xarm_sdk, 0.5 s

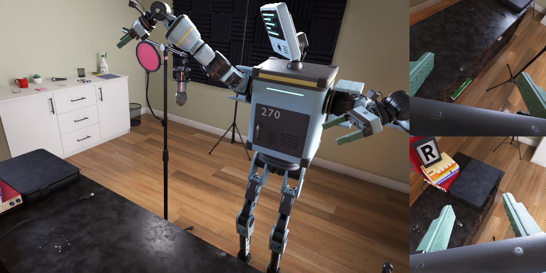R 508 -594 725, 37 -70 -61, -78 -59 20, 65. L 425 266 531, 44 -75 -50, -86 -51 0, 110. Camera 1320 334 855, -78 -47 -41, -54 84 6
right.set_servo_cartesian([507.8, -594.4, 725.2, 161.7, -50.2, -38.9])
right.set_gripper_position(499)
left.set_servo_cartesian([425.2, 265.8, 531.2, 179.5, -59.9, -59.1])
left.set_gripper_position(850)

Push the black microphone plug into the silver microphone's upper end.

right.set_servo_cartesian([582.9, -595.2, 638.5, 164.5, -49.9, -25.4])
left.set_servo_cartesian([425.3, 265.6, 531.2, 179.5, -59.9, -59.0])
